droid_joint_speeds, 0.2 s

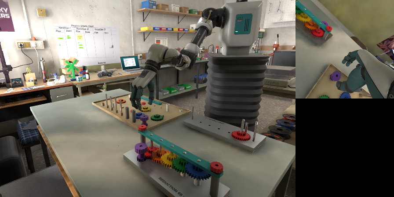R joints 37 24 64 5 -68 24, 594 -484 924, 0 0 -100, 84 -55 0, 54, tips 15 12 124, 24 81 125, 6 81 125, -10 40 66, -21 39 59. Torso joints 405. Base. Camera 1259 -332 1160, -93 -19 -30, -20 98 -3

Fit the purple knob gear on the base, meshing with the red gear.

[-0.01, 0.04, -0.08, 0.04, 0.09, -0.02, 0.44, 0.000, 0.000, 0.000, 0.000, 0.000, 0.000, 0.000, 0.000, 0.000, 0.000, 0.000, 0.000, 0.000, 0.000, 0.000, 0.000, 0.000, 0.000, 0.00]
